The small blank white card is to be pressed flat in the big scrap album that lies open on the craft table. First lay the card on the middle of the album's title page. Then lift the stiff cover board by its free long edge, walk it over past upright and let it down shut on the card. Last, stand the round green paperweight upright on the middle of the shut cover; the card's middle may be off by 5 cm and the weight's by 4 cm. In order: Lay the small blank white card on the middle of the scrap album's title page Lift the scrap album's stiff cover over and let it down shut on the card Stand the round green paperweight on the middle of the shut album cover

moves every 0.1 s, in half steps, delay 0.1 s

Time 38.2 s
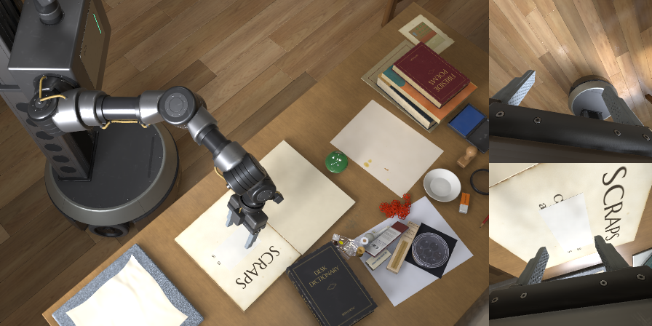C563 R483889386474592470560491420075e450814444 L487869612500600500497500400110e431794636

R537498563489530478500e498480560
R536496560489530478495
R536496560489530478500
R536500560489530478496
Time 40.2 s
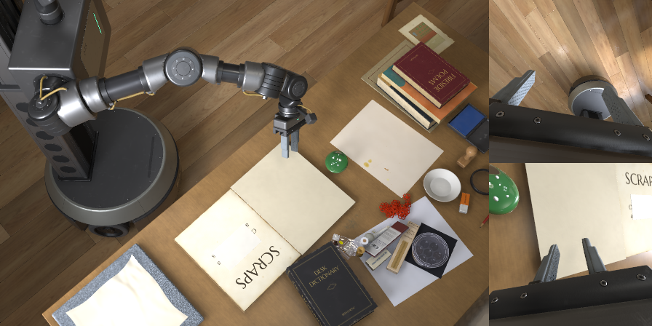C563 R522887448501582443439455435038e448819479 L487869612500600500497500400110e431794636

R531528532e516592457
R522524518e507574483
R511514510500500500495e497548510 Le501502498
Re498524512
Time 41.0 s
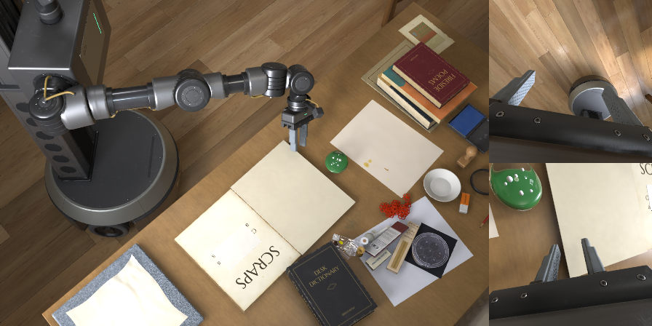C563 R528893455501581442435456438036e451839474 L487869612500600500497500400110e432794636

hold
hold
hold
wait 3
R500498500e503516490
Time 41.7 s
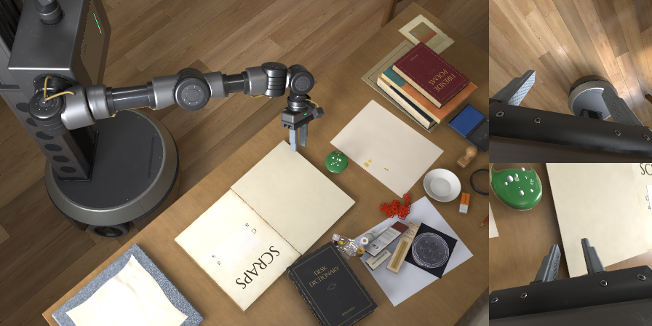C563 R528893455501581442435456437036e451839474 L487869612500600500497500400110e432794636

Re503514490
R501500498
hold
R500500500
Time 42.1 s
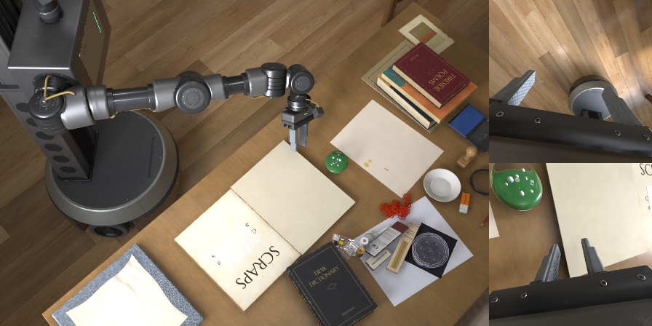C563 R528893455501581442435456437036e451841473 L487869612500600500497500400110e432794636

R498502499e502512496
R496510498e503526486
R497518496e503520490
R498528495e500494513
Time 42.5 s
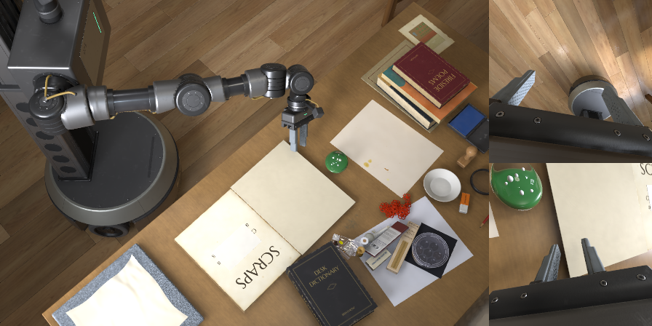C563 R528893455501581442435456437036e451843471 L487869612500600500497500400110e432794636

R497530496e499482520
R494522494e498466526
R489512490e498454526 Le500500500
R488502489e499452520
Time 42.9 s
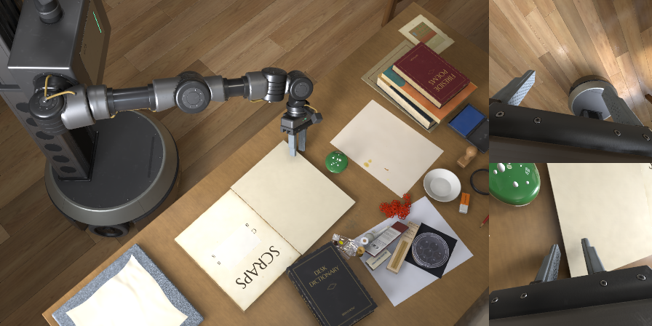C563 R527899454501581442435456438036e451841474 L487869612500600500497500400110e432794636

R490494493e497464514
R496486495e499476506
R497476496
R496464495502502501500
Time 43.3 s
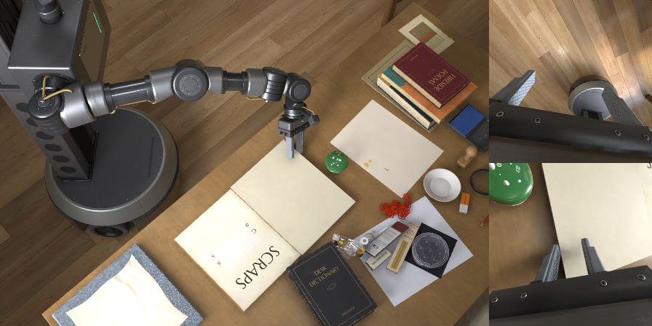C563 R525898452501581442436456437036e450833478 L487869612500600500497500400110e432794636

R494452494e500464491
R490442493503502504500
R486436488504502505500
R483428484506504506500e496442486
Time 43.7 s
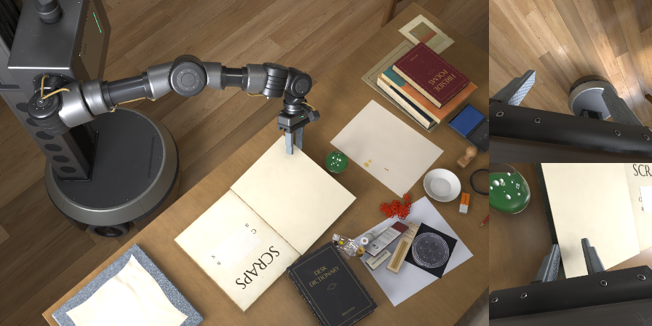C563 R524889451500582443435456437036e450825477 L487869612500600500497500400110e432794636

R479422480506504506500e493438483
R474420473506504506500
R466424466508504502500
R459424462512504499500e475414491
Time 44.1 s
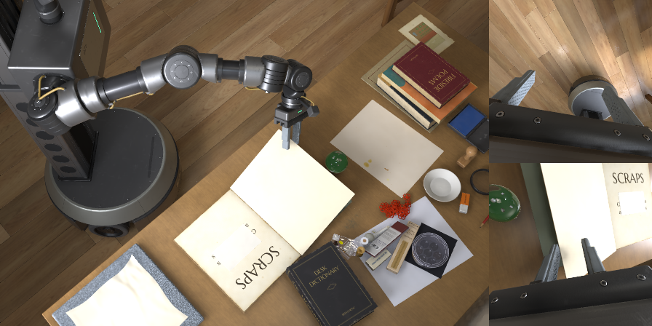C563 R520874447496584446435457437036e448812475 L487869612500600500497500400110e432794636

R455430461516504495500e474422484
R454438455520504492500e473428486
R455448456520504492500e472438494
R463462467514502494500
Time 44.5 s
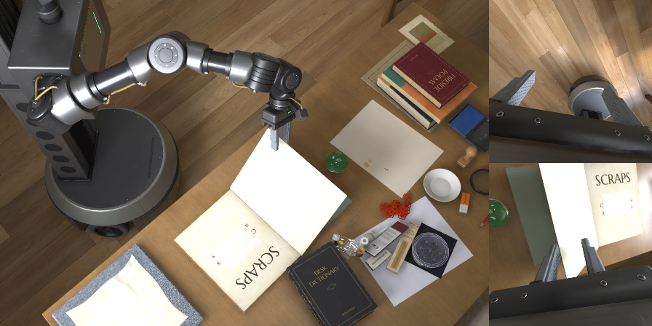C563 R511859439498590456432466434036e442795474 L487869612500600500497500400110e432794636

R475476478508502497500
hold
R499500497502500501500
hold
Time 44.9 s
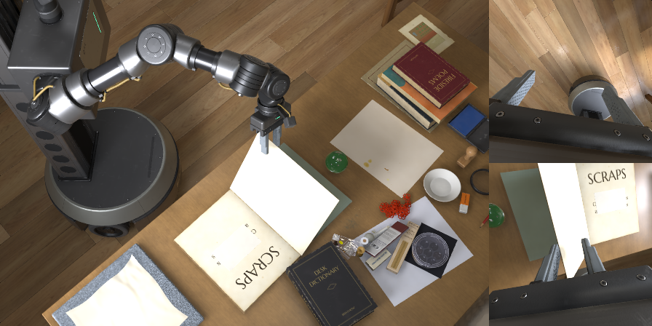C563 R506853434500593463431473433036e439788473 L487869612500600500497500400110e432794636

hold
hold
hold
R498500499
hold
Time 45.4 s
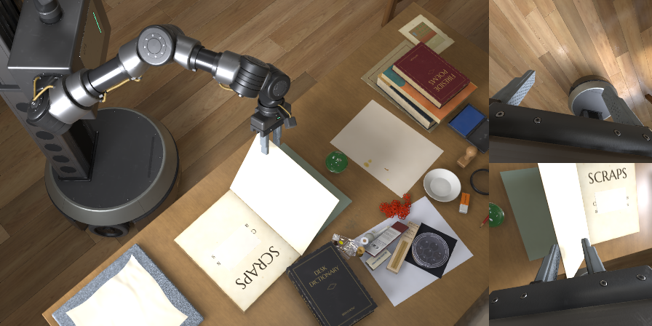C563 R506853434500593463431473433036e439788473 L487869612500600500497500400110e432794636

hold
R488494489504500497500
R474488477509500496500
R456482459515502492500
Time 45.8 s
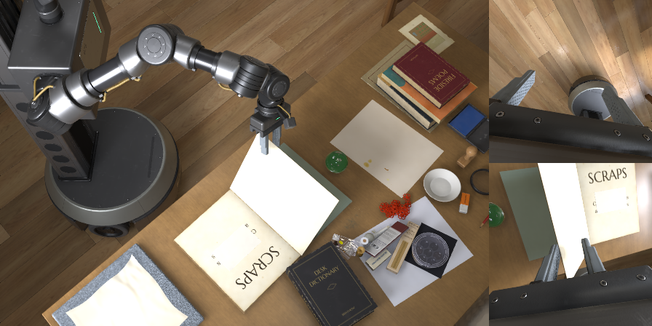C563 R505853433500593464431474433036e438787474 L487869612500600500497500400110e432794636

R443480445521502491500
R439484441522502489500
R441492444522500489500
R444500448524500488500
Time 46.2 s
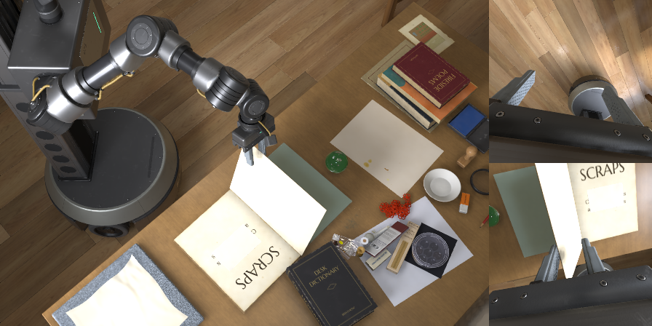C563 R494849423507597476429488431036e434780473 L487869612500600500497500400110e432794636

R447504450524500488500
R448510448523500487500
R446514444523500487500
R440522441523500487500
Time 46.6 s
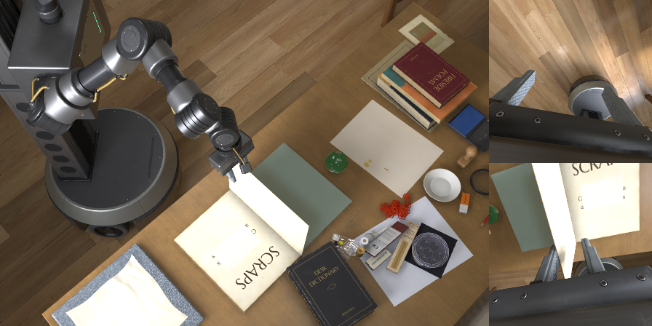C563 R483850412516599493429507430036e431774464 L487869612500600500497500400110e432794636

R437530440522500489500
R437542440522498489500
R440550441523498487500e490502395
R444558443523498487500e487510387
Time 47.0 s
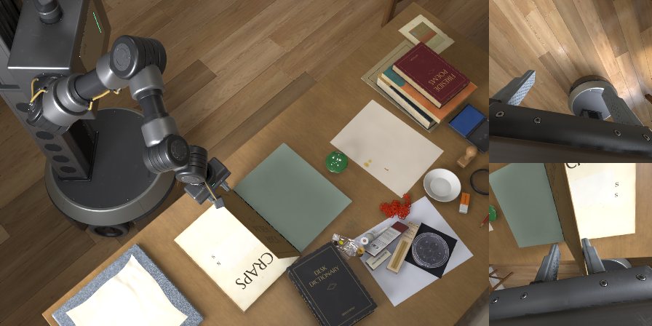C563 R470856400525596510431525432036e429771448 L487869612500600500497500400110e432794636

R447562447523498487500e479514381
R450570453523498487500e471522374
R456574459521496486500e471536379
R461578463520496488500
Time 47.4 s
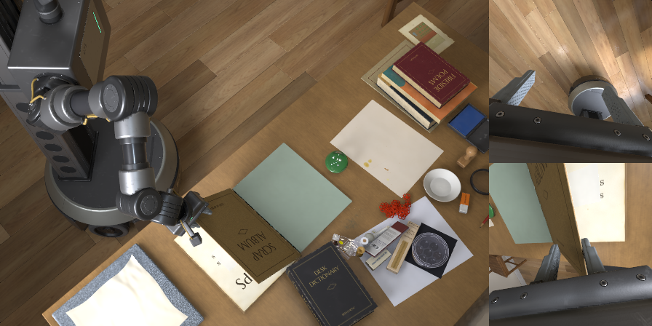C563 R459870389534590526435543437036e425774422 L487869612500600500497500400110e432794636

R467576469519498490500
R475570475517498489500e465552404
R481562481513498489500e461546416
R485550485509500491500e473542440
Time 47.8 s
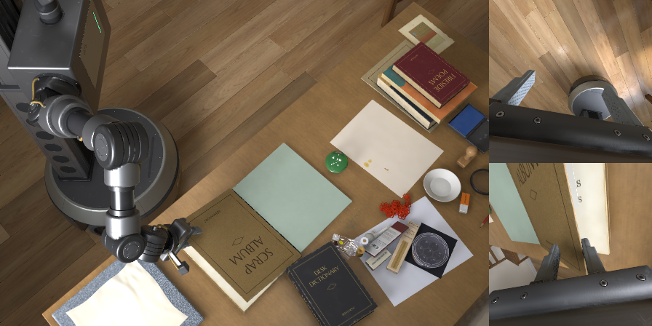C563 R452886382541583539441556442036e419786400 L487869612500600500497500400110e432794636

R488540489505500496500e490538463
R492532494e496528478
R494526494
R490520493
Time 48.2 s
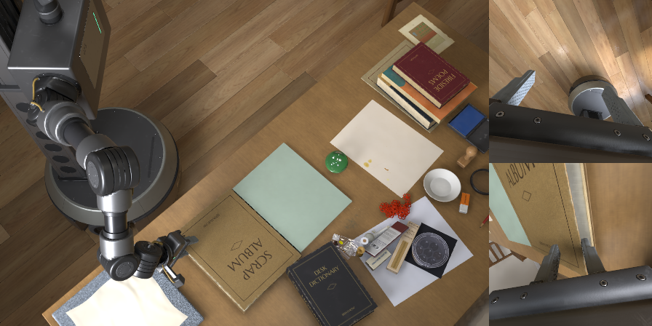C563 R449895380544579543444562445036e415794390 L487869612500600500497500400110e432794636

R489512490
R487498486
R485482485
R486458488
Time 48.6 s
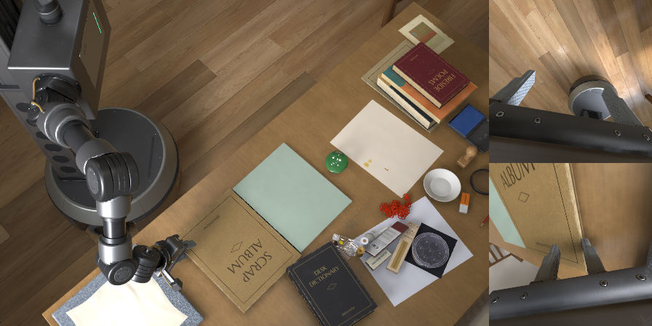C563 R447898377544579543444561445036e414796388 L487869612500600500497500400110e432794636

R489440492
R496438498
R502454501e479462509
R502476501
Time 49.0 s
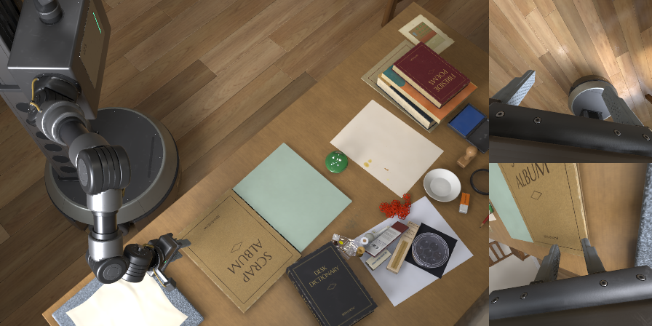C563 R445887376544579543444561445036e411789390 L487869612500600500497500400110e432794636

R500492500
hold
hold
R514498512496498498506
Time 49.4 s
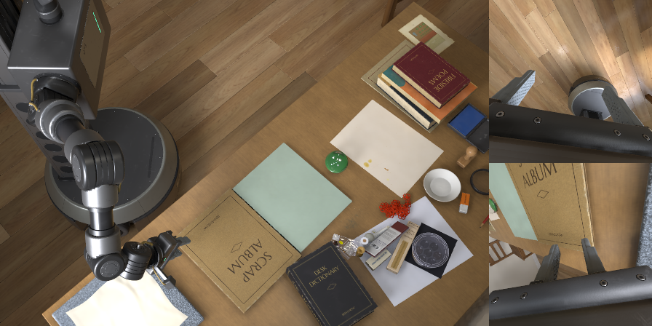C563 R445884376544579543444561445036e409786390 L487869612500600500497500400110e432794636

R531498523493494496511
R553498537488490493500
R571498549483486489516
R585496558480484487500
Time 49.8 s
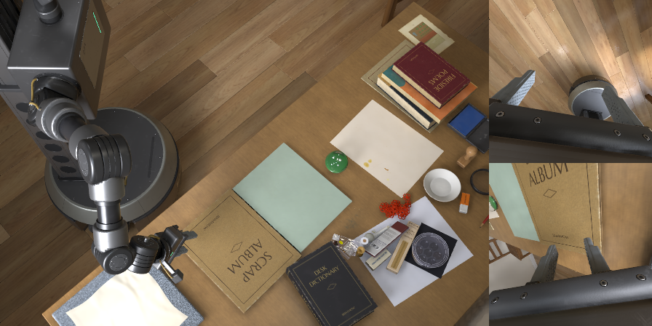C563 R451884380545580541447560440047e413785395 L487869612500600500497500400110e432794636

R585496558477484488506
R585494561477484488500
R585494561480484487506
R586494559480484487500
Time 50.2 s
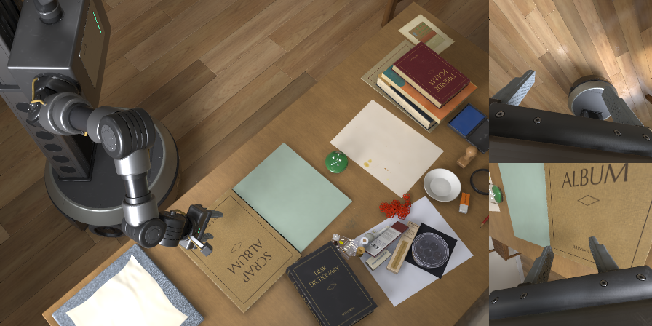C563 R469883392547582533461553425058e425783411 L487869612500600500497500400110e432794636

R587496557480484487506e549512587
R586494559478484486500e554524599
R588494560478484486505e552532602
R587494562478484486500e546538601
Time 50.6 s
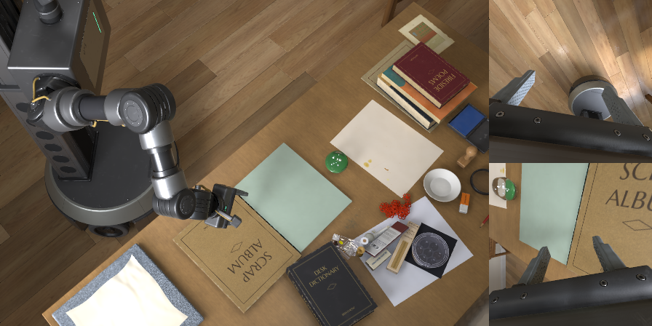C563 R487882404551582527475544414070e435785429 L487869612500600500497500400110e432794636

R587496562480484487506e536538594
R586496559479484489500e531542591
R586494559480484487506e523538580
R587494562478484486500e515530569
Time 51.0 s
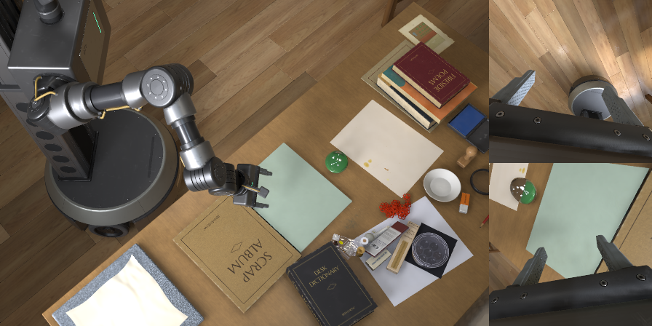C563 R506881417555581521489532406081e444793449 L487869612500600500497500400110e432794636

R585494558478484486505
R587494557478484486500
R586494556480484487504
R585494558480486487500
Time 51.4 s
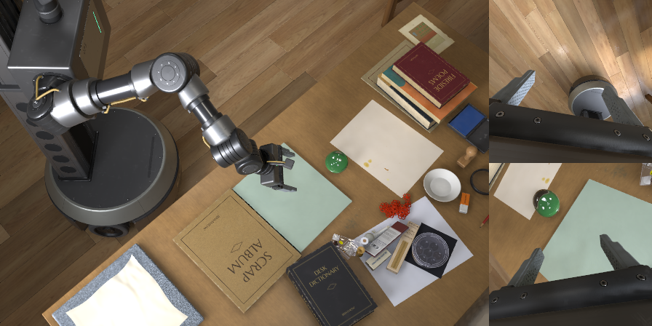C563 R524880430560578515503517401092e447800461 L487869612500600500497500400110e432794636

R580494554480486487500
R563494540485490490500
R542494524490492493500
R519496510494496494500
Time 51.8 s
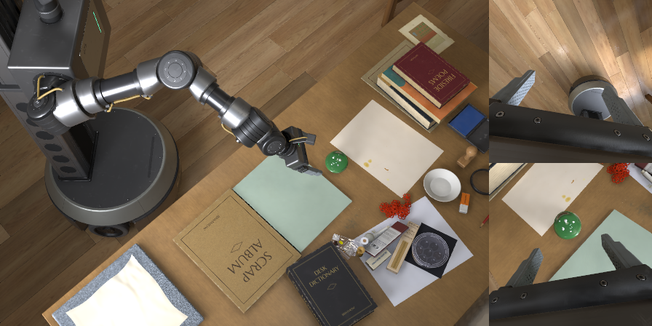C563 R541879442565575512515503401096e448807467 L487869612500600500497500400110e432794636

hold
R501498498
hold
hold
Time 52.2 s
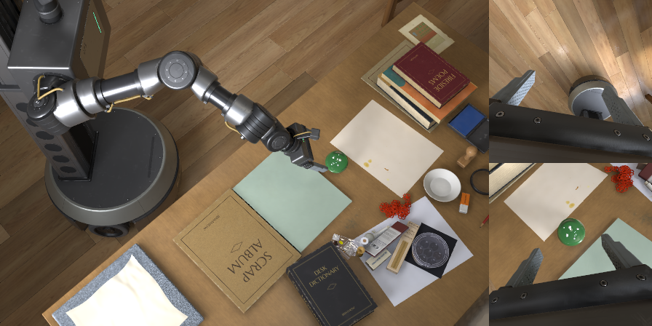C563 R543879443566574511516500401096e448808468 L487869612500600500497500400110e432794636

hold
hold
R506510501
R517524502
R531544505
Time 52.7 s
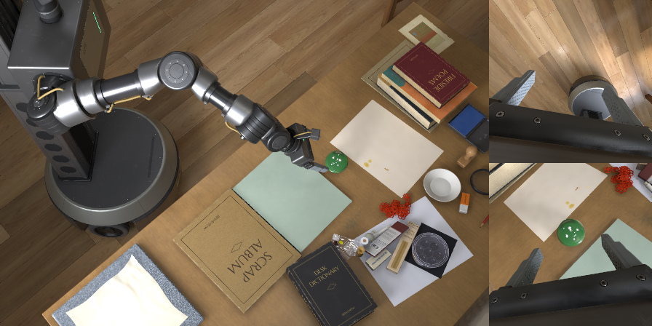C563 R544879443566574511516500401096e449809468 L487869612500600500497500400110e432794636

R542558506
R545562508e517580468
R541556508e516584465
R534546509500500500500
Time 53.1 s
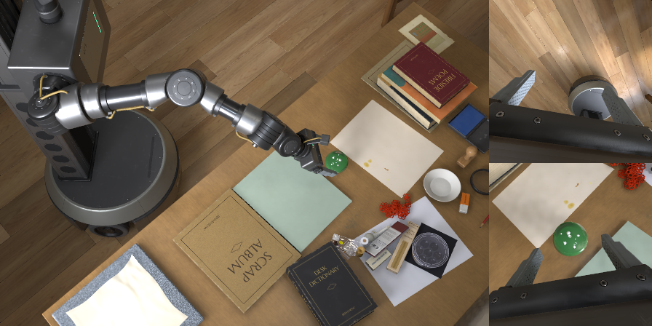C563 R552890444566574511516500401096e452821462 L487869612500600500497500400110e432794636

R528536506
R520524504
R514516503
R508506502
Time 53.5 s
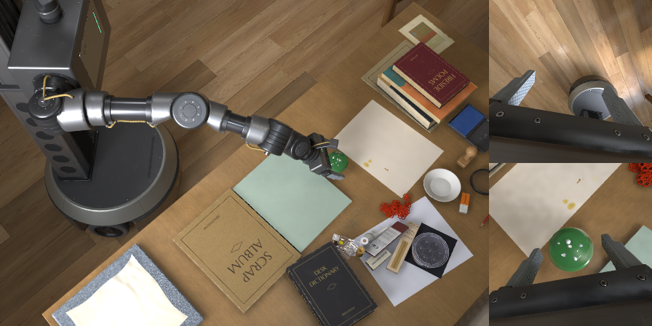C563 R558899445566575510516500401096e453834453 L487869612500600500497500400110e432794636

R503502499
hold
R500500500500500500460
R500500500500500500460
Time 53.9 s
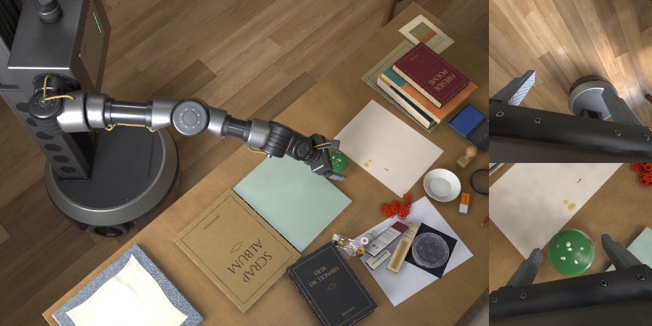C563 R559900446566574511516500401096e453836450 L487869612500600500497500400110e432794636

R500500500500500500460
R500498500500500500465
hold
hold
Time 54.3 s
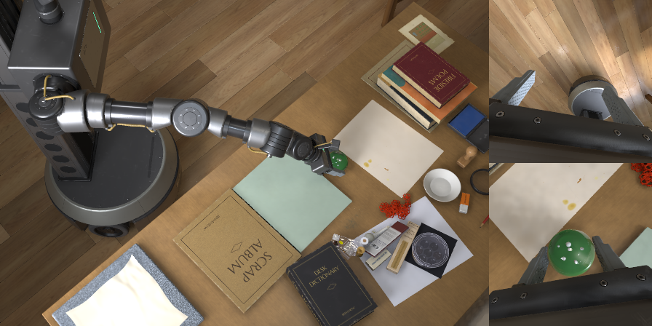C563 R559900446566574511516500401069e453836450 L487869612500600500497500400110e432794636

hold
R498490499
R496478495
R494458494
R493448496
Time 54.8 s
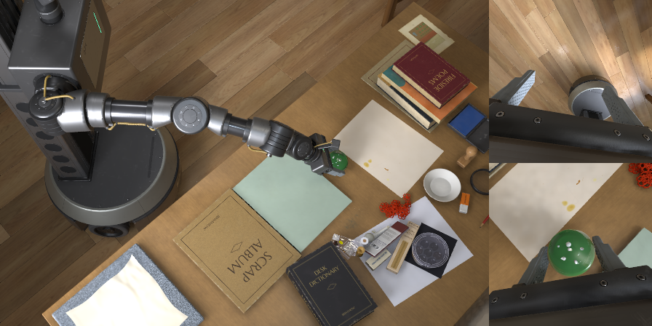C563 R559898445566575510516500401069e453834451 L487869612500600500497500400110e432794636

R492452498
R493466496
hold
R500492500
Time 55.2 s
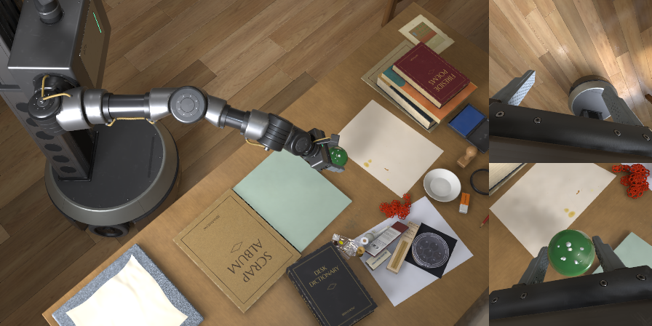C563 R557889444566575510516500401069e453827454 L487869612500600500497500400110e432794636

hold
hold
R484498487501504498500
R466498471501510498500
R443494450500516500500
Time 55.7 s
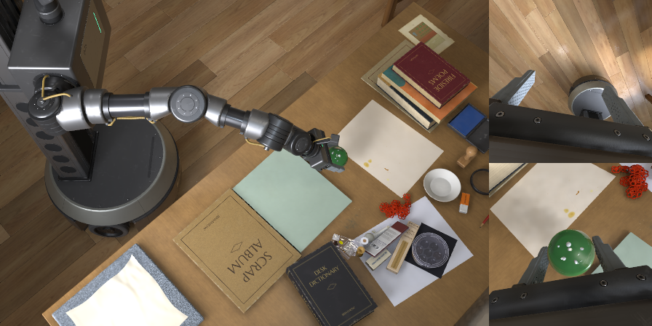C563 R556890443566574510515500401069e453826456 L487869612500600500497500400110e432794636

R425494433499520502500
R414496423499524502500
R411498419500526500500
R412498422498526499500e491472525
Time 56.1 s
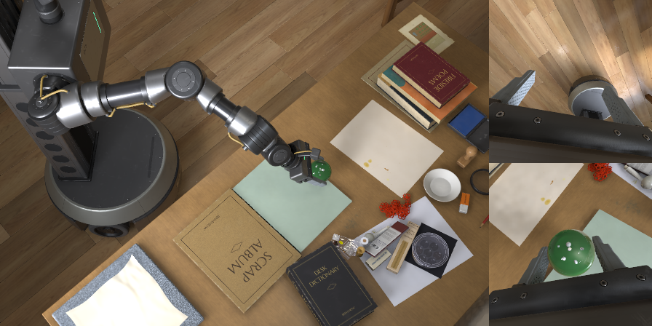C563 R542889431567574501501500400069e451818468 L487869612500600500497500400110e432794636

R410498421499526502500e493476514
R409498420499526502500e495480504
R410498418500526500500e497484496
R410500418500526500500e497480489
